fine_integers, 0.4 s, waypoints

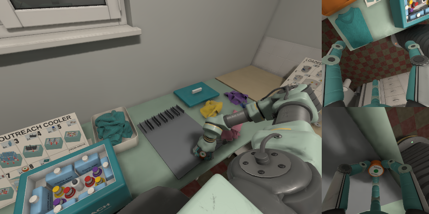R 262 -486 23, 0 0 -100, -40 92 0, 29, tips 0 -21 146, 20 12 146, -20 13 146. L 412 464 542, 0 0 -100, 0 -100 0, 142, tips 0 82 147, 71 -41 147, -71 -41 147. Base. Head -38 41. Camera 91 -53 730, 59 -46 -66, -62 -79 0
26232,-48621,2270,6392,-30716,-65,2939,0,-2087,14550,1994,1219,14603,-2017,1272,14608,41199,46423,54172,31410,1,-34,14210,0,8199,14658,7109,-4104,14653,-7109,-4102,14654,0,0,0,-6650,7199

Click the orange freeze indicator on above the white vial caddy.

26280,-48675,4242,6389,-30723,-64,1469,0,1275,12394,-2005,-1201,11104,2010,-1163,11078,41182,46414,54184,31399,0,-33,14210,0,8199,14658,7109,-4104,14653,-7109,-4102,14654,1,5,-1,-6621,7196
